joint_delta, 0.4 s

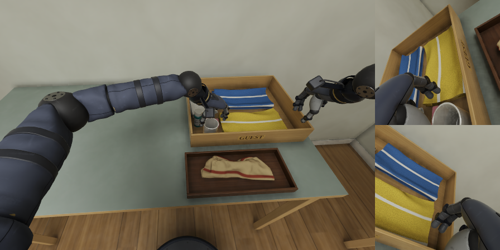R joints 81 80 -76 114 66 -67 45, 518 -387 194, 0 1 -100, 99 -12 0, 40, tips 15 20 124, 24 74 125, 7 75 125, -10 40 66, -21 39 59. L joints 81 13 -88 83 74 -52 5, 560 -101 115, 8 3 -100, -40 92 -1, 82, tips 15 2 124, 24 -95 126, 6 -95 125, -10 -41 66, -21 -39 60. Torso joints 708. Base. Head 0 49. Camera 128 0 577, 66 0 -75, 0 -100 0

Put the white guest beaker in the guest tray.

R499500500501499500501501t500501500i500500500m500500501r500500500l500499500 L533524524537521459553501t500500500i500500500m500500500l500500499 B500500500
